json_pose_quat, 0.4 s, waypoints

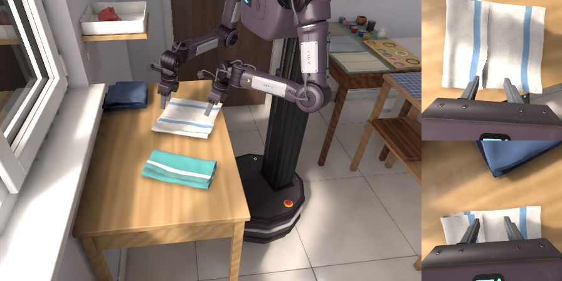R 457 -133 826, 17 -13 -98, -59 -81 1, 52. L 297 -14 825, 28 -20 -94, -59 -81 0, 52. Base. Camera 707 1032 1577, -29 -72 -64, -93 37 0
{"right": {"position": [0.457, -0.133, 0.826], "rotation": [0.036, 0.946, -0.307, 0.100], "gripper": 0.052}, "left": {"position": [0.297, -0.014, 0.825], "rotation": [0.054, 0.937, -0.303, 0.165], "gripper": 0.052}, "base": [0.000, 0.000, 0.000]}

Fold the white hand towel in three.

{"right": {"position": [0.422, -0.179, 0.822], "rotation": [0.034, 0.946, -0.309, 0.090], "gripper": 0.042}, "left": {"position": [0.261, -0.059, 0.821], "rotation": [0.047, 0.940, -0.304, 0.146], "gripper": 0.041}}
